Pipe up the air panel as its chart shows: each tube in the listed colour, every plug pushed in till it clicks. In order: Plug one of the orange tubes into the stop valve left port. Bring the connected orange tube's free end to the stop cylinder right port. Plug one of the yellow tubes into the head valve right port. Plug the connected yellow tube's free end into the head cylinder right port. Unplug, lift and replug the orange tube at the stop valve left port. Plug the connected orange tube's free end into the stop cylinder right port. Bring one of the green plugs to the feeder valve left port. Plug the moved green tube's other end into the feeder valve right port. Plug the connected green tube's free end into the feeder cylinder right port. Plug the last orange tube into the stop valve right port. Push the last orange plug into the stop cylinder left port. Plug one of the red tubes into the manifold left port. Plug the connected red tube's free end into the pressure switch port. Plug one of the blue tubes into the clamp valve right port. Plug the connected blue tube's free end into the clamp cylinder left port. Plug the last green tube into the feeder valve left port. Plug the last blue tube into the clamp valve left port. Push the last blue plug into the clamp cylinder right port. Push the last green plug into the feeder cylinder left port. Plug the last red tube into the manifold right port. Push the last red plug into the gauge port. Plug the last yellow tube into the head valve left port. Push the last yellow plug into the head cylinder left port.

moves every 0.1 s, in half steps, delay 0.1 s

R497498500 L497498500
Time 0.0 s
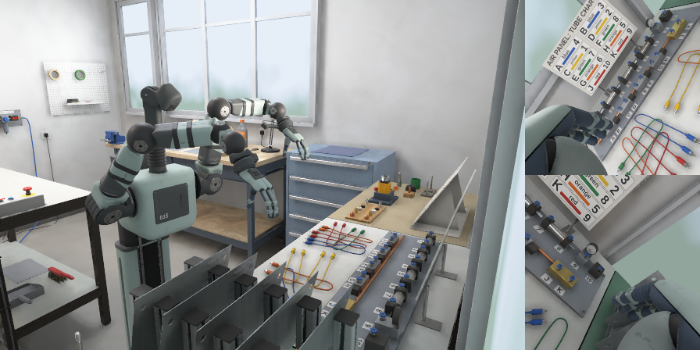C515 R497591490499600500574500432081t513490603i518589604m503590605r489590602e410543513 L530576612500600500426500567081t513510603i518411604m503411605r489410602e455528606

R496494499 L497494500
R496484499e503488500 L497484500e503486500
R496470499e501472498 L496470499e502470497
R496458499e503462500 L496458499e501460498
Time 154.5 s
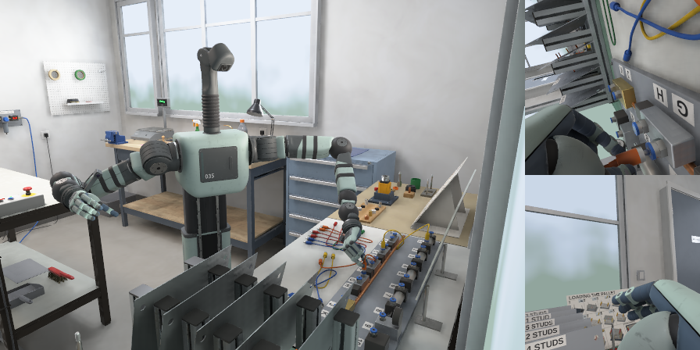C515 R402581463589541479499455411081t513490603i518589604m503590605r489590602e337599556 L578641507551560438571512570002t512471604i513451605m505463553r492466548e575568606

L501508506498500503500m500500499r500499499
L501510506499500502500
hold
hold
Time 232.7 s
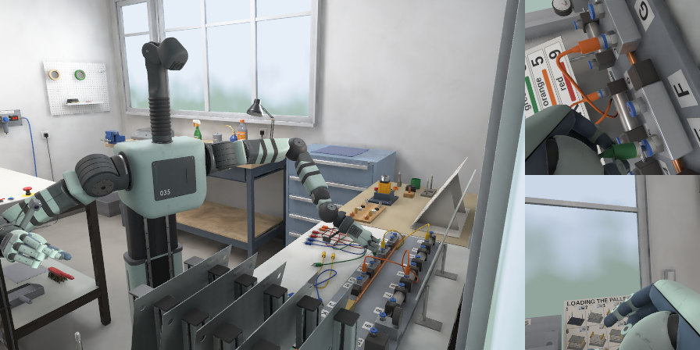C515 R405581405591541502522454414017t513519605i513560605m505537562r492534555e318601477 L595641532579559518474504597000t512466602i514454604m505463556r492465550e530567599

L500486503m500500504
L499488502i500499500m500500502
L499494502m500500502
hold
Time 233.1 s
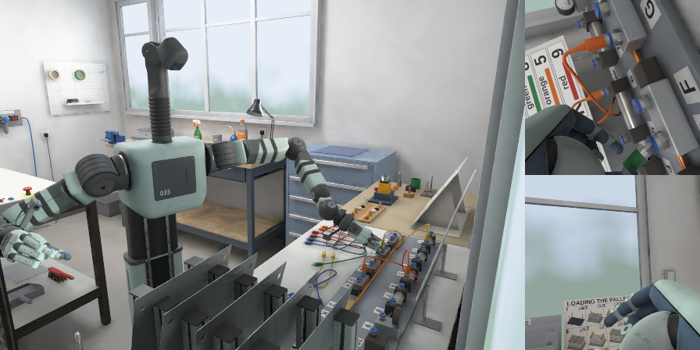C515 R405581405591541502522454414017t513519605i513560605m505537562r492534555e318601477 L595639532578559518474504597010t513476604i513444606m506464561r492466555e529567601

hold
hold
hold
hold
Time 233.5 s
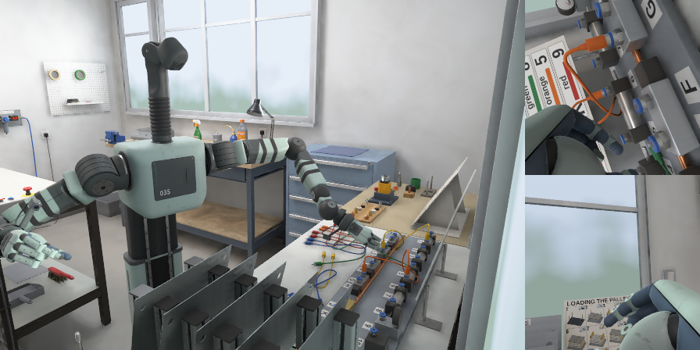C515 R405581405591541502522454414017t513519605i513560605m505537562r492534555e318601477 L595639532578559518474504597010t513477604i513445605m506464562r492466555e529567601

hold
hold
hold
hold
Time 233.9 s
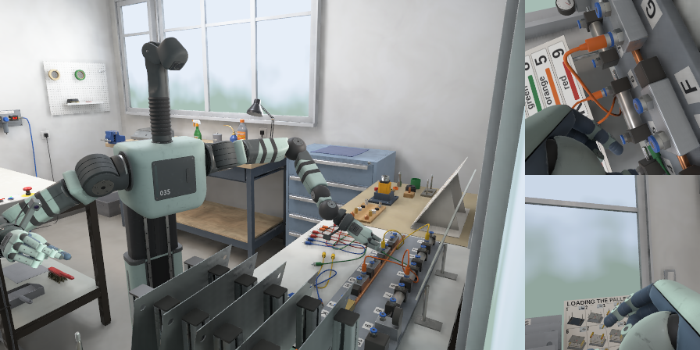C515 R405581405591541502522454414017t513519605i513560605m505537562r492534555e318601477 L595639532578559518474504597010t513477604i513445605m506464562r492466555e529567601

hold
hold
hold
hold
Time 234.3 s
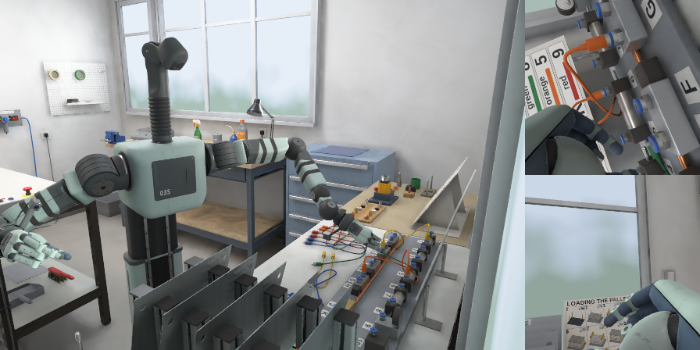C515 R405581405591541502522454414017t513519605i513560605m505537562r492534555e318601477 L595639532578559518474504597010t513477604i513445605m506464562r492466555e529567601

hold
hold
hold
hold
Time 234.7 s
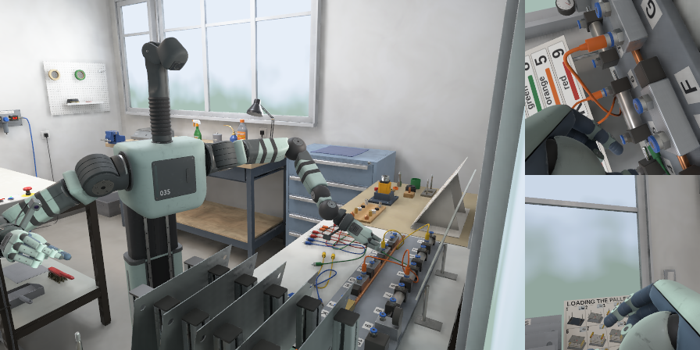C515 R405581405591541502522454414017t513519605i513560605m505537562r492534555e318601477 L595639532578559518474504597010t513477604i513445605m506464562r492466555e529567601

hold
hold
hold
hold
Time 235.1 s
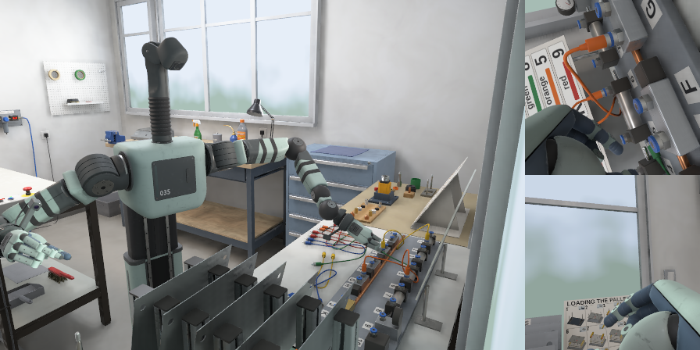C515 R405581405591541502522454414017t513519605i513560605m505537562r492534555e318601477 L595639532578559518474504597010t513477604i513445605m506464562r492466555e529567601

hold
hold
hold
hold
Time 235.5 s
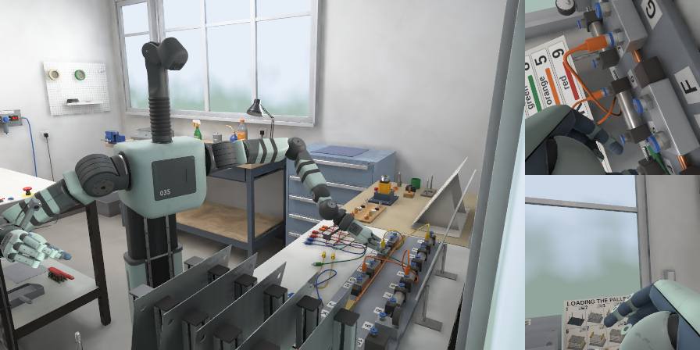C515 R405581405591541502522454414017t513519605i513560605m505537562r492534555e318601477 L595639532578559518474504597010t513477604i513445605m506464562r492466555e529567601

hold
hold
hold
hold
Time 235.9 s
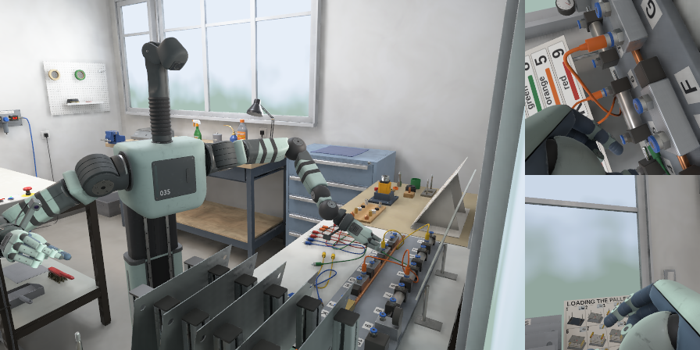C515 R405581405591541502522454414017t513519605i513560605m505537562r492534555e318601477 L595639532578559518474504597010t513477604i513445605m506464562r492466555e529567601

hold
hold
hold
hold
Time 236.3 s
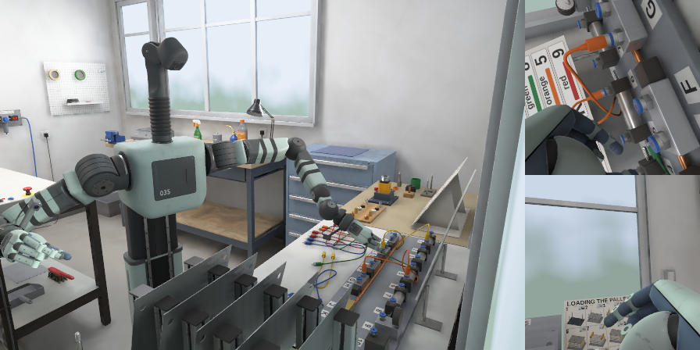C515 R405581405591541502522454414017t513519605i513560605m505537562r492534555e318601477 L595639532578559518474504597010t513477604i513445605m506464562r492466555e529567601

hold
hold
hold
hold
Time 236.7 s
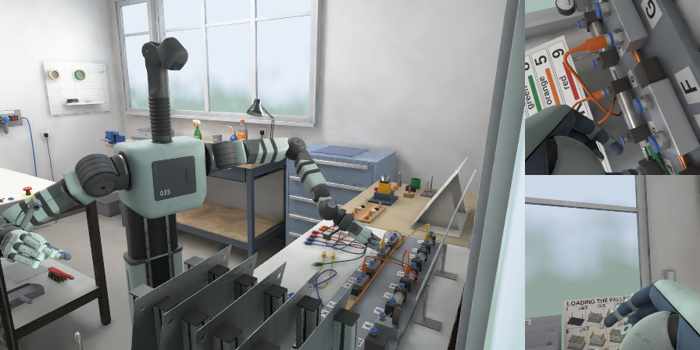C515 R405581405591541502522454414017t513519605i513560605m505537562r492534555e318601477 L595639532578559518474504597010t513477604i513445605m506464562r492466555e529567601

hold
hold
hold
hold
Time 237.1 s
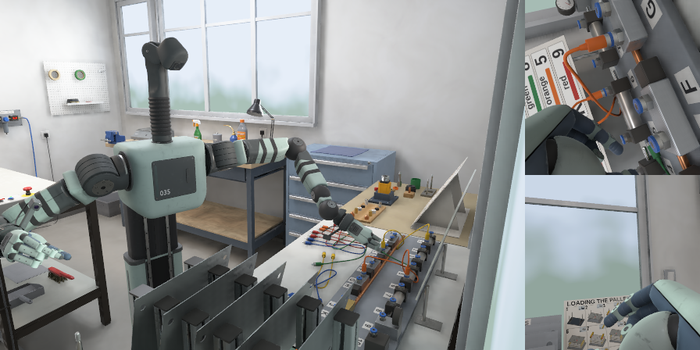C515 R405581405591541502522454414017t513519605i513560605m505537562r492534555e318601477 L595639532578559518474504597010t513477604i513445605m506464562r492466555e529567601

hold
hold
hold
hold
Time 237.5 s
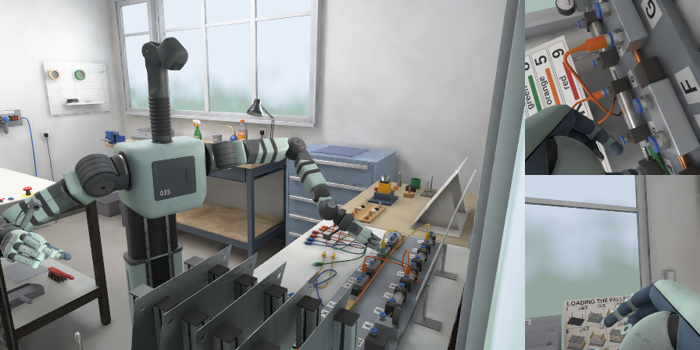C515 R405581405591541502522454414017t513519605i513560605m505537562r492534555e318601477 L595639532578559518474504597010t513477604i513445605m506464562r492466555e529567601

hold
hold
hold
hold
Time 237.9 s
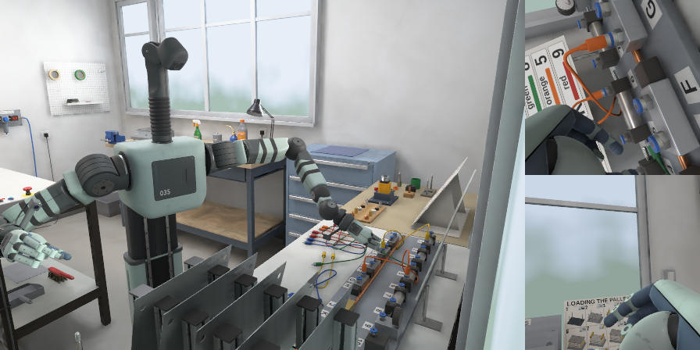C515 R405581405591541502522454414017t513519605i513560605m505537562r492534555e318601477 L595639532578559518474504597010t513477604i513445605m506464562r492466555e529567601

hold
hold
hold
hold
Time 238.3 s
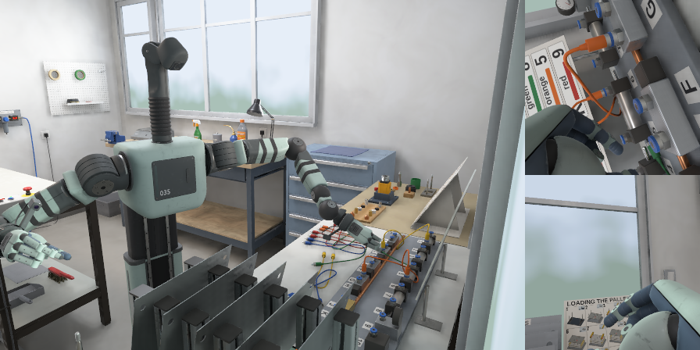C515 R405581405591541502522454414017t513519605i513560605m505537562r492534555e318601477 L595639532578559518474504597010t513477604i513445605m506464562r492466555e529567601

hold
hold
hold
hold
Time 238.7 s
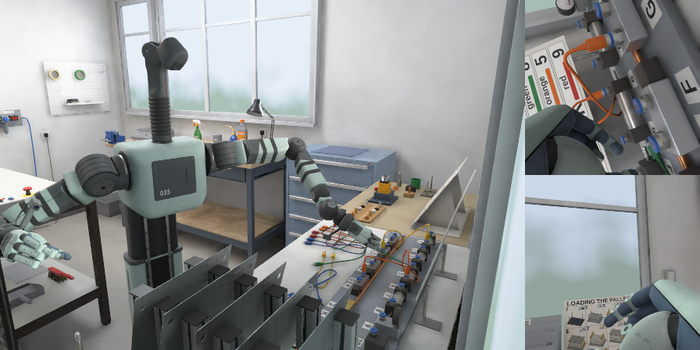C515 R405581405591541502522454414017t513519605i513560605m505537562r492534555e318601477 L595639532578559518474504597010t513477604i513445605m506464562r492466555e529567601

hold
hold
hold
hold
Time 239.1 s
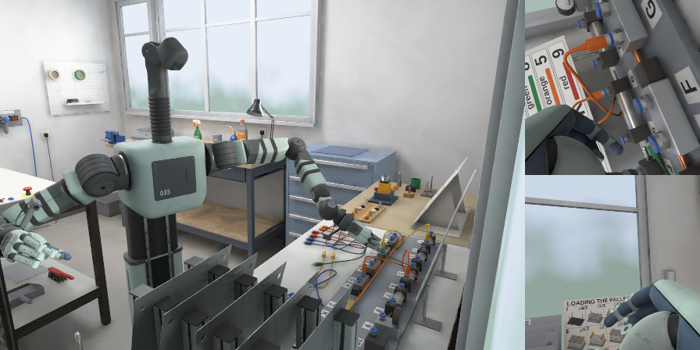C515 R405581405591541502522454414017t513519605i513560605m505537562r492534555e318601477 L595639532578559518474504597010t513477604i513445605m506464562r492466555e529567601

hold
hold
hold
hold
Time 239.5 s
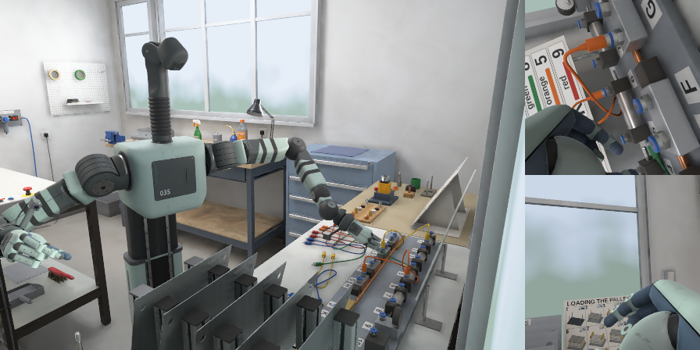C515 R405581405591541502522454414017t513519605i513560605m505537562r492534555e318601477 L595639532578559518474504597010t513477604i513445605m506464562r492466555e529567601

hold
hold
hold
hold
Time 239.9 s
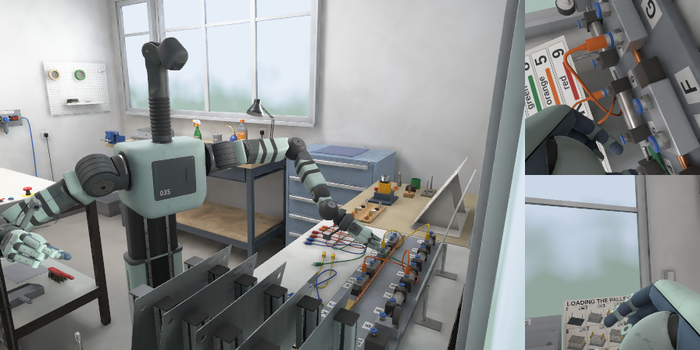C515 R405581405591541502522454414017t513519605i513560605m505537562r492534555e318601477 L595639532578559518474504597010t513477604i513445605m506464562r492466555e529567601

hold
hold
hold
hold
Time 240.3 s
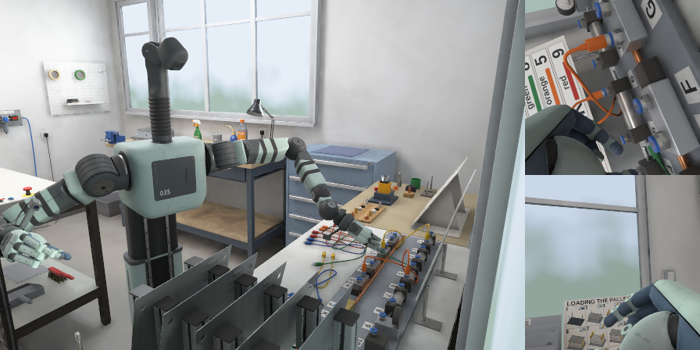C515 R405581405591541502522454414017t513519605i513560605m505537562r492534555e318601477 L595639532578559518474504597010t513477604i513445605m506464562r492466555e529567601

hold
hold
hold
hold
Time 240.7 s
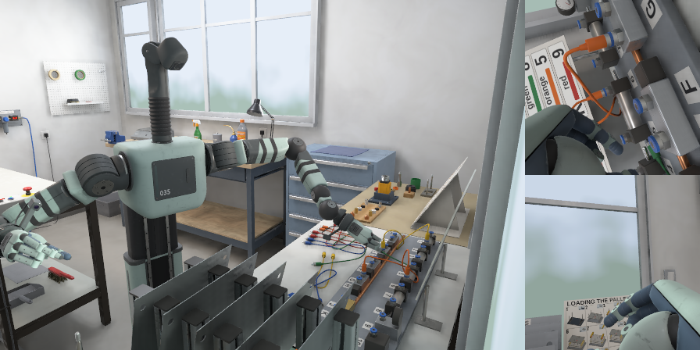C515 R405581405591541502522454414017t513519605i513560605m505537562r492534555e318601477 L595639532578559518474504597010t513477604i513445605m506464562r492466555e529567601

hold
hold
hold
hold
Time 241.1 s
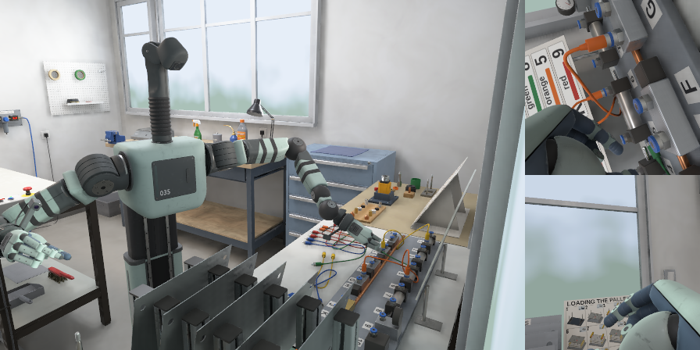C515 R405581405591541502522454414017t513519605i513560605m505537562r492534555e318601477 L595639532578559518474504597010t513477604i513445605m506464562r492466555e529567601

hold
hold
hold
hold
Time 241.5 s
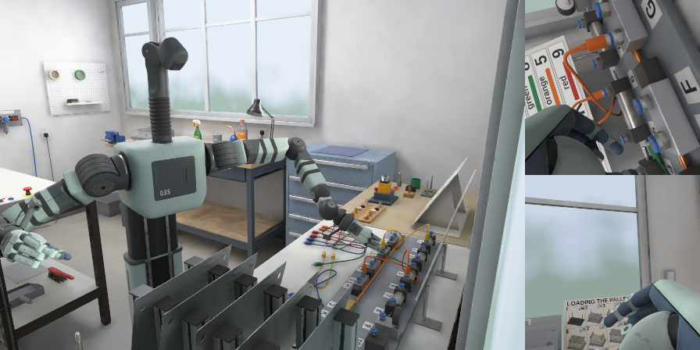C515 R405581405591541502522454414017t513519605i513560605m505537562r492534555e318601477 L595639532578559518474504597010t513477604i513445605m506464562r492466555e529567601

hold
hold
hold
hold
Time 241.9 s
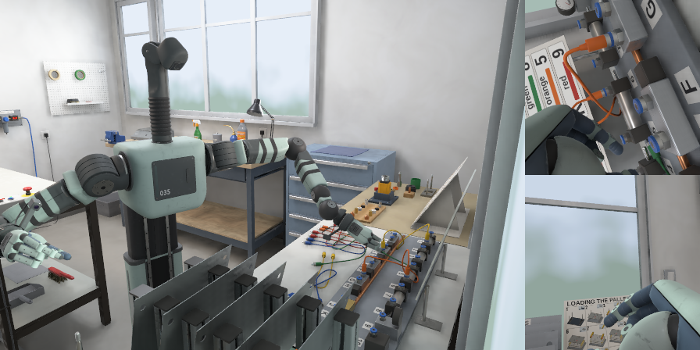C515 R405581405591541502522454414017t513519605i513560605m505537562r492534555e318601477 L595639532578559518474504597010t513477604i513445605m506464562r492466555e529567601

hold
hold
hold
hold
